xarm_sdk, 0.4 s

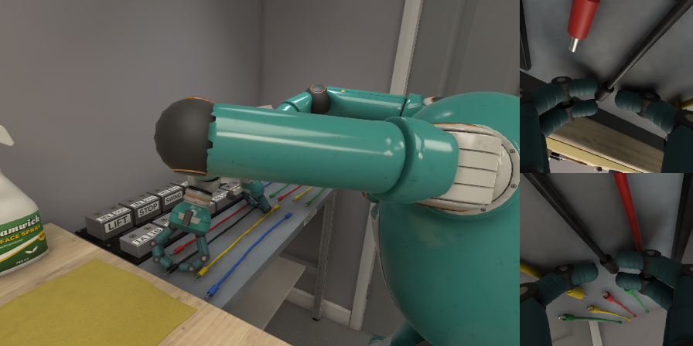R 502 -72 856, 5 -51 -86, 90 -34 26, 16, tips 0 -16 129, 12 16 131, -12 16 131. L 503 299 855, 4 49 -87, -90 -36 -24, 16, tips 0 17 129, 12 -16 131, -12 -15 130. Base. Camera 101 671 1262, 45 -83 -33, -88 -48 3
right.set_servo_cartesian([501.6, -71.7, 855.8, 163.4, 26.2, 61.6])
right.set_gripper_position(105)
right.move_thumb(0.0, -16.4, 129.1)
right.move_index(11.5, 16.3, 130.9)
right.move_middle(-11.5, 16.0, 130.7)
left.set_servo_cartesian([503.1, 298.9, 855.2, -164.3, 25.6, -61.2])
left.set_gripper_position(105)
left.move_thumb(0.0, 16.7, 128.7)
left.move_index(11.5, -16.4, 130.9)
left.move_middle(-11.5, -15.5, 130.2)
base.move(0.0, 0.0, 0.0)

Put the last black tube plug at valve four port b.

right.set_servo_cartesian([502.5, -71.5, 853.0, 163.0, 26.2, 61.4])
right.set_gripper_position(32)
right.move_thumb(0.0, -10.0, 129.8)
right.move_index(11.5, 7.3, 131.0)
right.move_middle(-11.5, 14.7, 130.5)
left.set_servo_cartesian([503.3, 299.1, 852.6, -164.1, 25.6, -61.1])
left.set_gripper_position(42)
left.move_thumb(0.0, 10.4, 129.5)
left.move_index(11.5, -8.4, 131.0)
left.move_middle(-11.5, -15.2, 131.4)
base.move(0.2, 0.0, 0.0)
